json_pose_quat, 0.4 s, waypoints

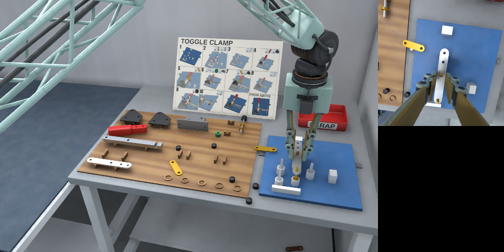R 246 -923 76, 0 0 -100, -54 -84 0, 24. Base. Camera -472 -406 744, 81 -20 -55, -28 -96 -6
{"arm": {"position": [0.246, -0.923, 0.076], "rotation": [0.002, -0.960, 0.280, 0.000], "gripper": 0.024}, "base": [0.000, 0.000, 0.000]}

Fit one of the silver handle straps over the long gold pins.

{"arm": {"position": [0.246, -0.923, 0.068], "gripper": 0.000}}
